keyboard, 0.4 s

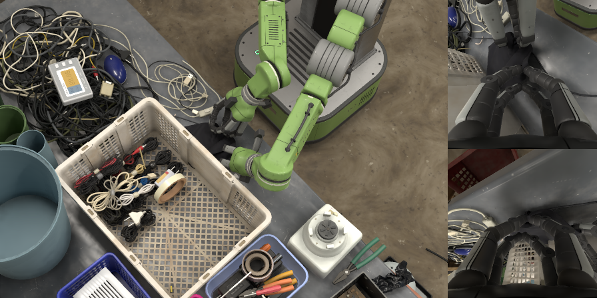R 7 1769 861, -53 83 -16, 30 0 -96, 1, tips 19 1 146, 18 17 146, -18 4 148, -18 -7 148. L 36 1761 765, -40 78 48, 86 50 -8, 0, tips 18 8 148, 18 -7 148, -18 -5 149, -18 5 149. Camera 1795, 1 91 41, 100 -1 0

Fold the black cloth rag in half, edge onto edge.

R> a2 r1 w6 z31 thumb 0 -31 4 index 0 15 5 middle 0 36 6 ring 0 -34 7
